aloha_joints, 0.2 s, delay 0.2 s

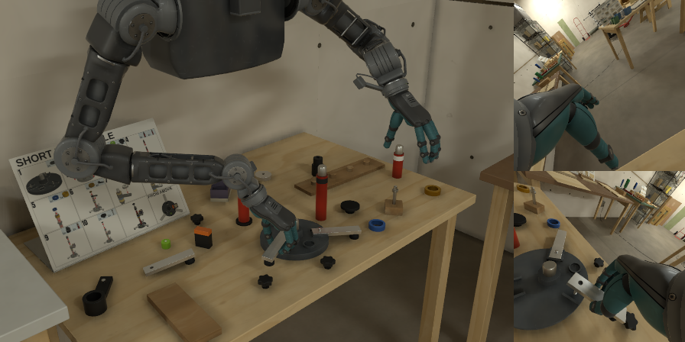R joints -19 25 -50 115 -9 -52 32, 219 -5 62, -14 8 -99, 87 49 -8, 23, tips 15 27 125, 22 64 126, 4 64 125, -12 63 122. L joints -17 59 -10 143 22 -73 50, 376 264 282, 0 0 -100, -100 0 0, 96, tips 15 12 123, 21 -106 124, 4 -106 125, -13 -107 122. Torso joints 448. Base. Camera 1102 -769 805, -71 56 -42, 63 78 -2
[-0.296, 1.023, -0.168, 2.493, 0.386, -1.278, 0.872, 1.00, 0.015, 0.012, 0.123, 0.021, -0.106, 0.124, 0.004, -0.106, 0.125, -0.013, -0.107, 0.122, -0.331, 0.442, -0.872, 2.013, -0.154, -0.912, 0.552, 0.24, 0.015, 0.027, 0.125, 0.022, 0.064, 0.126, 0.004, 0.064, 0.125, -0.012, 0.063, 0.122, 0.448, 0.000, 0.000, 0.000]

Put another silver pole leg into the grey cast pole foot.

[-0.295, 1.022, -0.170, 2.493, 0.385, -1.279, 0.872, 1.00, 0.015, 0.012, 0.123, 0.021, -0.106, 0.124, 0.004, -0.106, 0.125, -0.013, -0.107, 0.122, -0.378, 0.476, -0.866, 2.007, -0.242, -0.773, 0.580, 0.08, 0.016, 0.049, 0.118, 0.021, 0.051, 0.122, 0.004, 0.060, 0.123, -0.012, 0.057, 0.121, 0.448, 0.000, 0.000, 0.000]
